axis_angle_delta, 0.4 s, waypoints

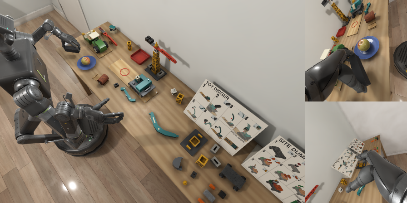R 410 -456 388, 90 27 -33, 31 -95 7, 96, tips 15 -12 123, 21 106 124, 4 106 125, -13 107 122, -28 104 102. L 244 376 93, 0 0 -100, -83 56 0, 96, tips 16 16 121, 21 -113 121, 4 -111 124, -13 -103 122, -28 -100 105. Base. Camera 423 -890 1138, 20 45 -87, 92 -40 0

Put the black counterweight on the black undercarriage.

right position: 0.0 0.0 0.0
left position: 5.0 -2.5 3.7; rotation: -0.01 -0.02 -1.00 18.5; thumb: -0.2 -2.0 0.3; index: -0.1 2.4 0.7; middle: 0.0 1.2 0.2; ring: 0.0 0.0 0.0; little: 0.0 -0.2 0.0
base: 0.0 0.0 0.0
